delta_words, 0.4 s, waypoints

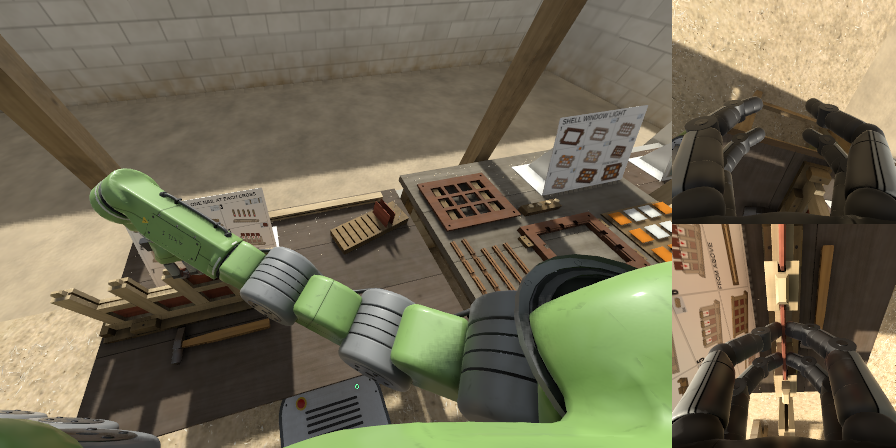R -356 548 281, 0 100 -1, 25 -1 -97, 0, tips 18 -7 145, 18 7 146, -18 7 146, -18 -7 146. L -819 640 -28, -15 99 1, -56 -9 82, 42, tips 18 29 146, 18 -30 147, -18 -29 147, -18 29 147. Base. Head -14 53. Camera 1544, 0 80 61, 100 0 0

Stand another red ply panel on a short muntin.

R right 0 open 3t500497501i500502501m500502501r500497501 L near 1 tipaway 0 open 1t500500500i500500500m500499500r500500500 B500500500
